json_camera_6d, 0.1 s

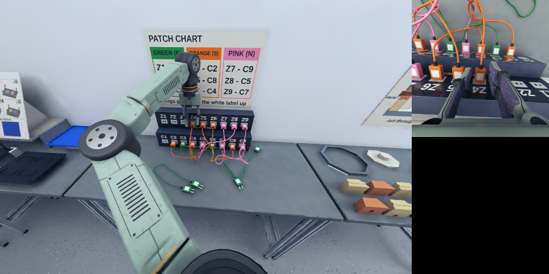R -64 -74 645, 0 77 64, -100 -1 0, 36. Base. Camera 1359, 0 -78 -62
{"arm": {"position": [-0.064, -0.074, 0.645], "rotation": [-0.007, 0.643, -0.766, -1.000, -0.006, 0.005], "gripper": 0.036}, "base": [0.000, 0.000, 0.000]}

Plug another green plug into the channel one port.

{"arm": {"position": [-0.063, -0.067, 0.620], "rotation": [0.319, 0.610, -0.726, -0.948, 0.204, -0.244], "gripper": 0.036}, "base": [0.000, 0.000, 0.000]}
